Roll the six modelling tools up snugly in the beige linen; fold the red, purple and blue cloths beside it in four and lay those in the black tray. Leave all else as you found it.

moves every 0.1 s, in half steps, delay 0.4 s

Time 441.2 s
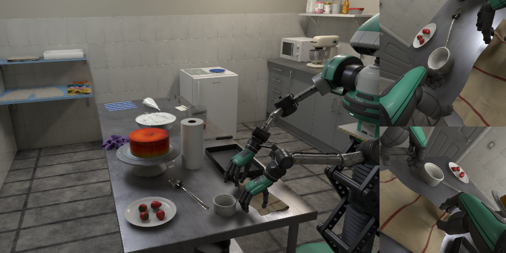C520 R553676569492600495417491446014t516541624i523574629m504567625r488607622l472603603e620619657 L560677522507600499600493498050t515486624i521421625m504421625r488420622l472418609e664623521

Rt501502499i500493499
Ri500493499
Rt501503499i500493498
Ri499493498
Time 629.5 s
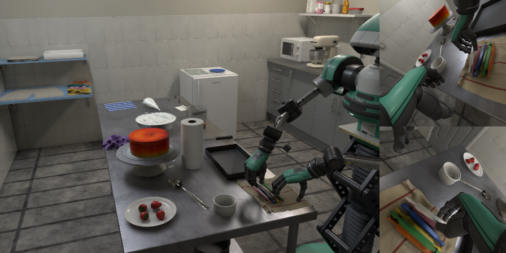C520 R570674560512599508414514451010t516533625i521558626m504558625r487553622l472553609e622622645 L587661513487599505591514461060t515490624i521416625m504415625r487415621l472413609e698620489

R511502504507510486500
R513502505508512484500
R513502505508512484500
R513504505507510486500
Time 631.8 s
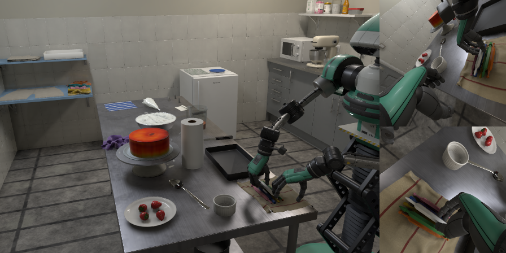C520 R576677562535593513413537468010t516533625i521558626m504558625r487553622l472553609e623621638 L587661513487599505591514461060t515490624i521416625m504415625r487415621l472413609e698620489

R500504500
R502502501
hold
hold
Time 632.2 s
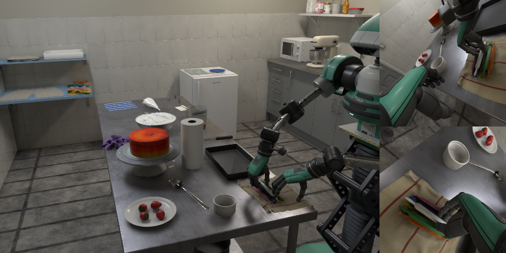C520 R576678562535593513413537468010t516533625i521558626m504558625r487553622l472553609e623621638 L587661513487599505591514461060t515490624i521416625m504415625r487415621l472413609e698620489

hold
Rt500507499i500496499m500498500r500499500
R498498499t500499500i500499500m500499500r500499500
Ri500501500m500501500r500501500l500501500
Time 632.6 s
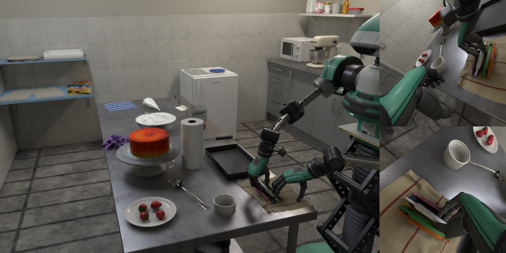C520 R576679562535593513413537467010t516533625i521558626m504558625r487553622l472553609e623622638 L587661513487599505591514461060t515490624i521416625m504415625r487415621l472413609e698620489

Rt500499500i500502500m500502500r500502500l500502500
R500498500t500499500i500503500m500503500r500504500l500503500
Rt500497500i500504500m500504500r500505500l500505500
Rt500498499i500504499r500508500l500508500
Rt500500499i499502499r500507500l500508500
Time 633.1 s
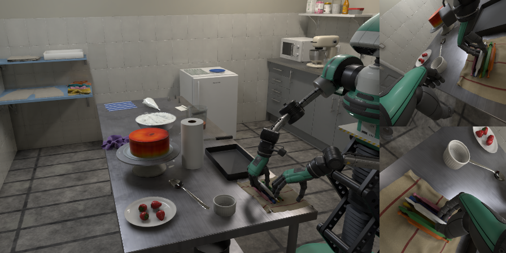C520 R576679562535593513413537468013t516531625i522559626m504559625r487553622l472554609e623622638 L587661513487599505591514461060t515490624i521416625m504415625r487415621l472413609e698620489

Rl500506500
Rt499501500
Ri500499500
R502498501
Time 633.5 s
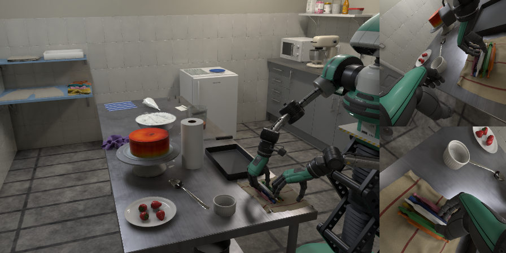C520 R576678562535593513413537468018t516529625i521563626m504563625r487561622l472562609e623621638 L587661513487599505591514461060t515490624i521416625m504415625r487415621l472413609e698620489

R502496501
hold
R499496502r501500500
R499496502
R500492500
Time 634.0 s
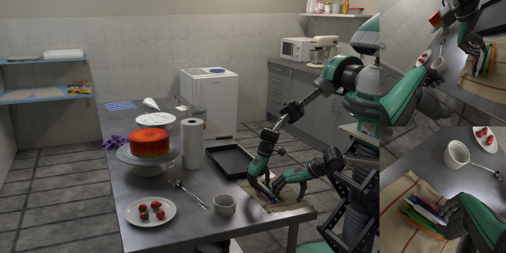C520 R576678562535593513413537467017t515530625i521563626m504563625r487563622l472565609e623622638 L587661513487599505591514461060t515490624i521416625m504415625r487415621l472413609e698620489

R500486500
R500482500
R500478500
R500482500
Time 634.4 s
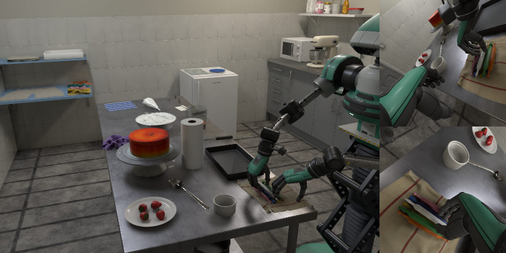C520 R576678562535593513413537467017t515530625i521563625m504563625r488563622l472565609e623621638 L587661513487599505591514461060t515490624i521416625m504415625r487415621l472413609e698620489

hold
R500498500
hold
hold
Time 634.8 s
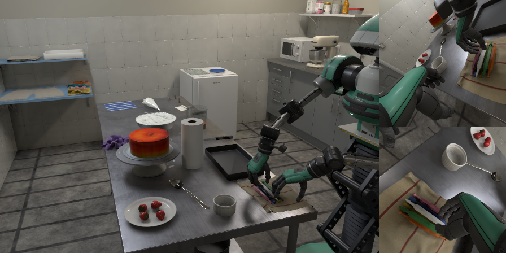C520 R576674562535593513413537467017t515530625i521563625m504563625r488563622l472565609e622620639 L587661513487599505591514461060t515490624i521416625m504415625r487415621l472413609e698620489

R497498503499500504500t500495500i500505500m500505500r500505500l501505500
R492496506497500509500t500494500i500507500m500507500r500507500l501507500e496498518
R487494508494502517500
R482494509493502521500
R483498511492502523500
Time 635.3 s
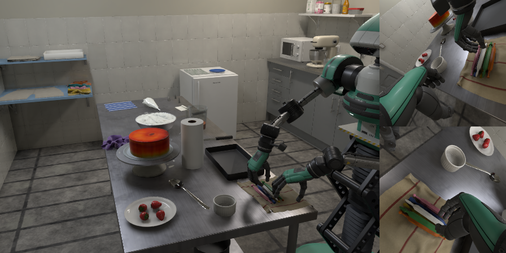C520 R576673562534593513413536467019t515529625i521564626m504564625r488564622l472566609e622620639 L587661513487599505591514461060t515490624i521416625m504415625r487415621l472413609e698620489

R483500513491502525500
R483502513491502525500
R482506515491500525500
R481506517491500525500
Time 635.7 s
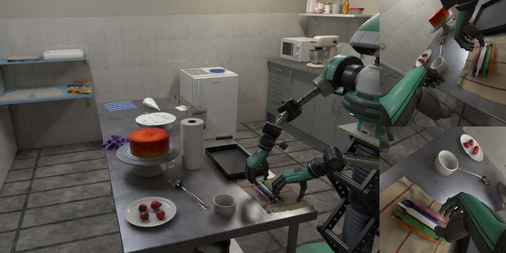C520 R572672563521597508408523467030t515525625i521569626m504570625r488570622l473572609e622621645 L587661513487599505591514461060t515490624i521416625m504415625r487415621l472413609e698620489

R483506517492500523500
R487504512494500517500
R493504508495500513500
R497502503
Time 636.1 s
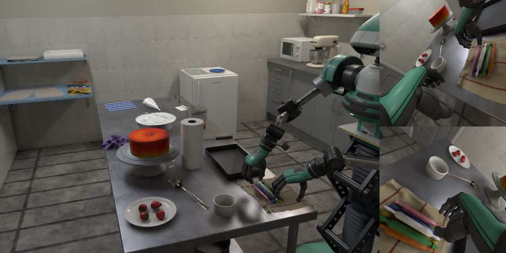C520 R567673567501600501406501467030t515525625i521570626m504570625r488570622l473572609e624624652 L587661513487599505591514461060t515490624i521416625m504415625r487415621l472413609e698620489

R499502502
hold
hold
R502508501495500507500
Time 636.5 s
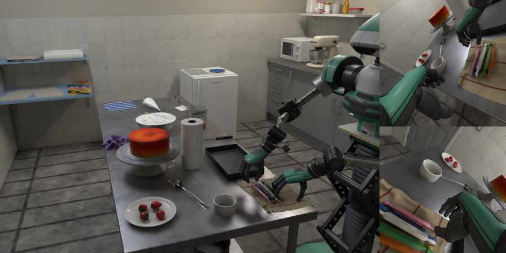C520 R565674568493600498406493467030t515525625i521570626m504570625r488570622l473572609e625625656 L587661513487599505591514461060t515490624i521416625m504415625r487415621l472413609e698620489

R502516501493500514500
R502522501
R501520498
R501520498
R501516498
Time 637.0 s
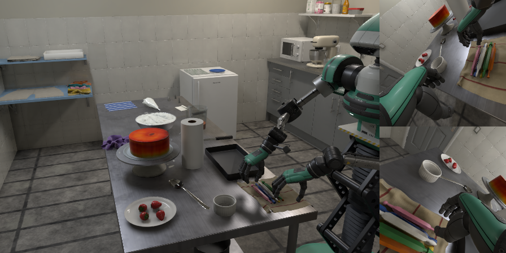C520 R565676568489599496406488467030t515525625i521570626m504570625r488570622l473572609e627627658 L587661513487599505591514461060t515490624i521416625m504415625r487415621l472413609e698620489

R500512500
R500510500
R498506499
R494502498
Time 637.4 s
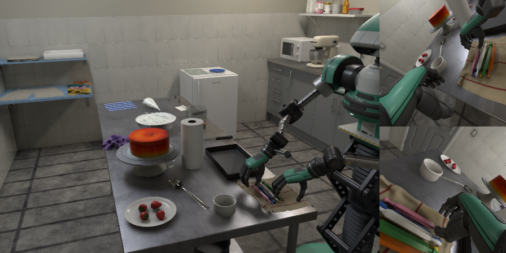C520 R565680568487599495407486467030t515525625i521570626m504570625r488570622l473572609e628628657 L587661513487599505591514461060t515490624i521416625m504415625r487415621l472413609e698620489

R489500496
R487500495
R487500495
R487498493
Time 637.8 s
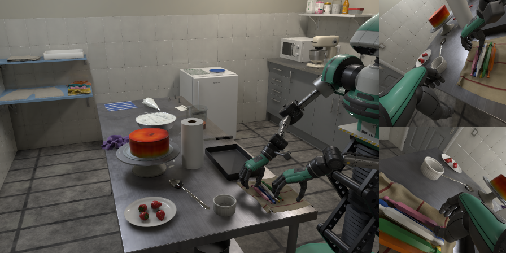C520 R564681567487599495407486467030t515525625i521570626m504570625r488570622l473572609e628628656 L587661513487599505591514461060t515490624i521416625m504415625r487415621l472413609e698620489

R489498494
R489498496
R491500497
hold
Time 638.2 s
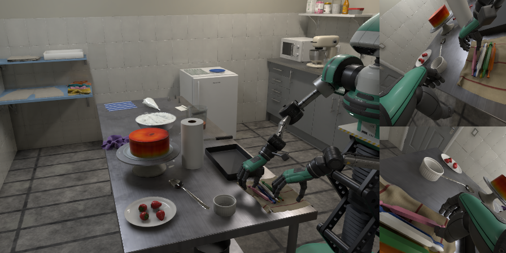C520 R562682566487599495406486467030t515525625i521570626m504570625r488570622l473572609e627628654 L587661513487599505591514461060t515490624i521416625m504415625r487415621l472413609e698620489

R500496500e495494502
R504490501
R506482500
R507480498
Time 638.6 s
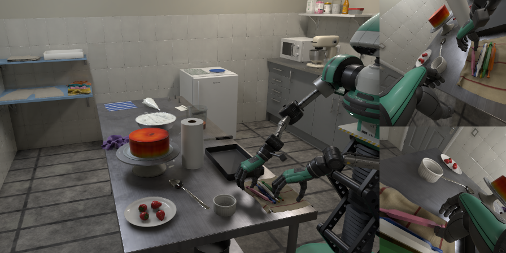C520 R560682565487599495407486467030t515524625i521570626m504570625r488570622l473572609e627627653 L587661513487599505591514461060t515490624i521416625m504415625r487415621l472413609e698620489

R505486498
R503494499
hold
hold
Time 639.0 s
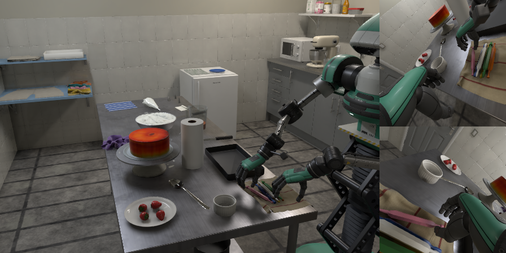C520 R561679565487599495407486467030t515524625i521570626m504570625r488570622l473572609e626627654 L587661513487599505591514461060t515490624i521416625m504415625r487415621l472413609e698620489

R501496496501496498500t500502500i500498500m500498500r500495500l500496500
R505494491501492496500t501507499i500497500
R511492487504486495500t500504500m500498500r500498500l500498500
R514492484505482491500t500502500r500499500l500498500
R515492482505482491500t500505499i500497499m500498499
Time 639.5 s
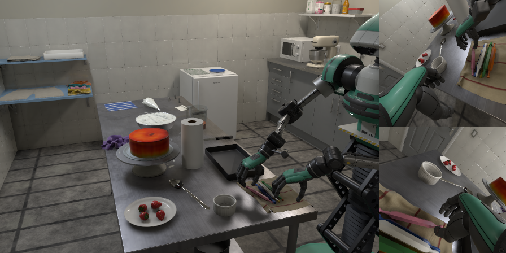C520 R561678565488599495407487466029t515525625i521569626m504569625r488569622l473571609e626626654 L587661513487599505591514461060t515490624i521416625m504415625r487415621l472413609e698620489

R515494482505482493500t500501500i500499500m500499500
R518498485503484492500t500504499i500497500m500499500
R515500486502486494500t500497500i500500501m500499500
R512502489501488496500
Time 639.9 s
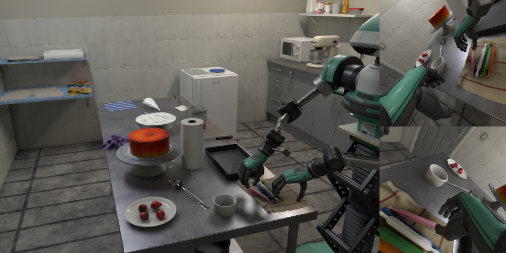C520 R564676561494600498411493454020t515531624i521565625m504567625r488566622l473567609e624624652 L587661513487599505591514461060t515490624i521416625m504415625r487415621l472413609e698620489

R509502493501492496500t500497501
hold
Ri500500499
hold
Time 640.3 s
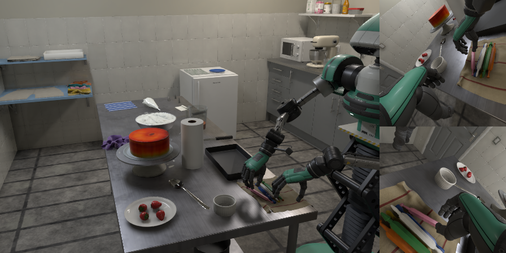C520 R567677559498600499416497446021t515529624i521565626m504566625r488565622l473567609e624624651 L587661513487599505591514461060t515490624i521416625m504415625r487415621l472413609e698620489

hold
R500500500500498500500
R501504498500494500500
R499508496500492500500
R500510494500490500500
R499510496500492500500
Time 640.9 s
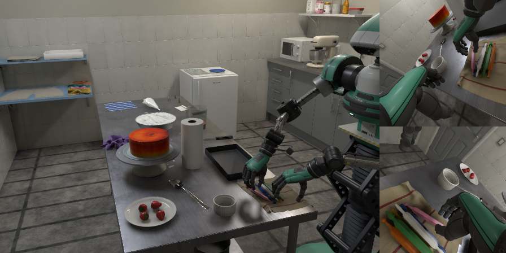C520 R568677559498600499416498445022t515529625i521565625m504566625r488565622l473567609e623623651 L587661513487599505591514461060t515490624i521416625m504415625r487415621l472413609e698620489

R500510500
R500512500
R500512500
R500512500
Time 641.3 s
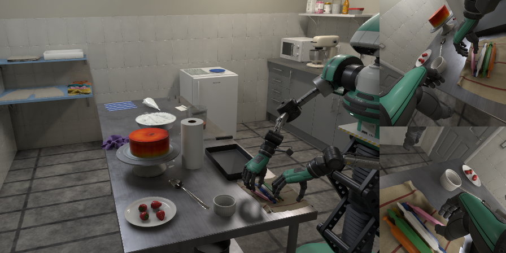C520 R568678557499600499420498440022t515529625i521565625m504566625r488565622l473567609e623623650 L587661513487599505591514461060t515490624i521416625m504415625r487415621l472413609e698620489

R499508502
R499506502
R500504500
R502502501
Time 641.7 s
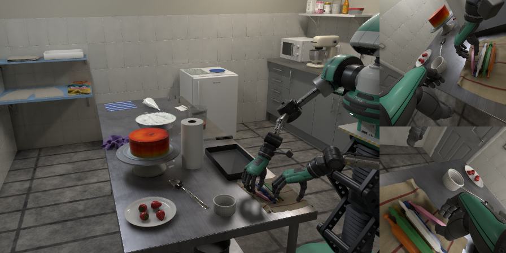C520 R568681558499600499420498440022t515529625i521565625m504566625r488565622l473567609e624624650 L587661513487599505591514461060t515490624i521416625m504415625r487415621l472413609e698620489

R502500501
hold
hold
R501498498t500506499i500496500m500496500r500495500l500496500
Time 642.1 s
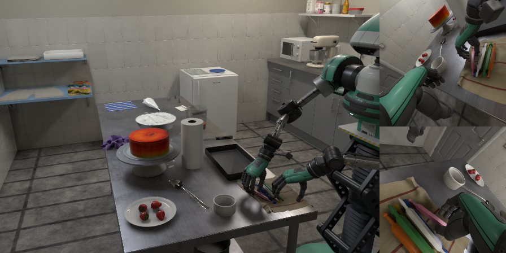C520 R568682558499600499420498440022t515529625i521565625m504566625r488565622l473567609e624624650 L587661513487599505591514461060t515490624i521416625m504415625r487415621l472413609e698620489

R501498496500498500500
Rt500505500i500496500m500496500r500495500l500496500
Rt500503500i500496500m500496500r500495500l500496500
Rt500503500i500496500m500496500r500495500l500496500
Rt500499500i500501500m500495500r500495500l500496500
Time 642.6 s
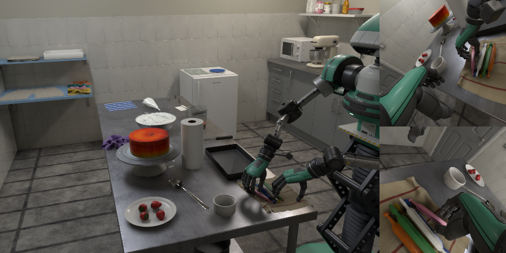C520 R568682558499600499421498439015t515533624i521562625m504563625r488562622l473564609e624624650 L587661513487599505591514461060t515490624i521416625m504415625r487415621l472413609e698620489

Rt500501500i500499500m501500500l500496500
Rt500506498i500497499
Rt500509498i500495499m500499499
R500500500
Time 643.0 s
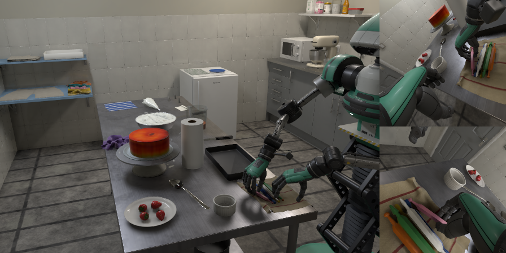C520 R568682557499600499421498439011t515534625i521560625m504559625r488556622l472559609e624624650 L587661513487599505591514461060t515490624i521416625m504415625r487415621l472413609e698620489

Rr500498499
Rl500499500
hold
R500496500r500499500
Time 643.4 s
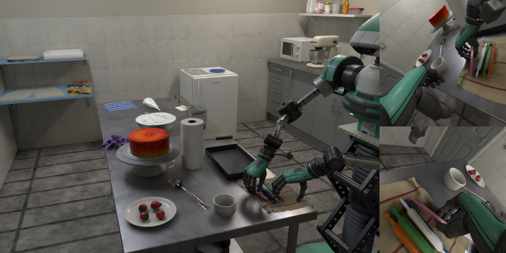C520 R568682557499600499421498439009t515535624i521559625m504559625r488555622l472557609e624624650 L587661513487599505591514461060t515490624i521416625m504415625r487415621l472413609e698620489

R501490498
R500482500t500508498i500495499m500498500
R500478500
R499476502
R500476500e490488505
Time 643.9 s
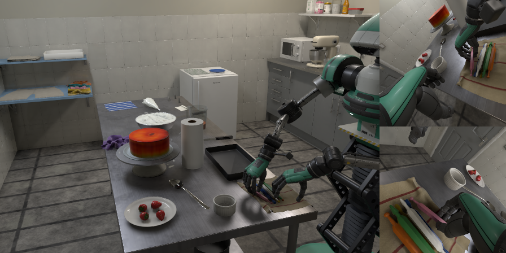C520 R568682557499600499421498439008t515535624i521559626m504558625r488555622l472556609e624624650 L587661513487599505591514461060t515490624i521416625m504415625r487415621l472413609e698620489

R500478500
R502480501500502500500
R512482502501506498500
R519488507501512498500
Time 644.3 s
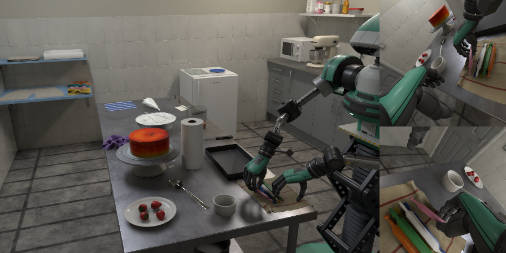C520 R568677557499600499421498439008t515536625i521559626m504558626r488555622l472556609e623623651 L587661513487599505591514461060t515490624i521416625m504415625r487415621l472413609e698620489

R526496509501516498500
R528498510502518501500
R528500510503520499500
R528500510501520498500
